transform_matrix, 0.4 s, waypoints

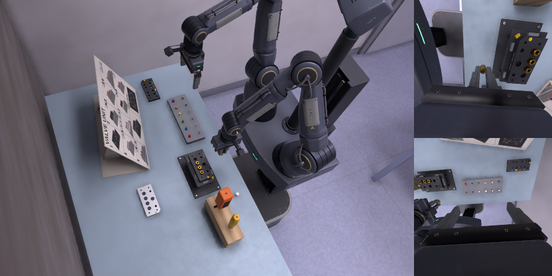R 358 -266 321, 0 0 -100, 0 -100 0, 110. L 303 -7 108, 0 -1 -100, 100 -1 0, 13. Base. Camera 773 490 1349, -30 -40 -86, -90 42 12
right matrix: 1.000 -0.002 0.000 0.358 -0.002 -1.000 0.001 -0.266 0.000 -0.001 -1.000 0.321; gripper: 0.110
left matrix: 0.013 1.000 0.005 0.303 1.000 -0.013 -0.006 -0.007 -0.006 0.005 -1.000 0.108; gripper: 0.013
base: 0.000 0.000 0.000

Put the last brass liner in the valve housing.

right matrix: 1.000 -0.002 0.001 0.359 -0.002 -1.000 0.000 -0.266 0.001 0.000 -1.000 0.321
left matrix: 0.013 1.000 0.005 0.377 1.000 -0.013 -0.003 -0.019 -0.003 0.005 -1.000 0.133; gripper: 0.006
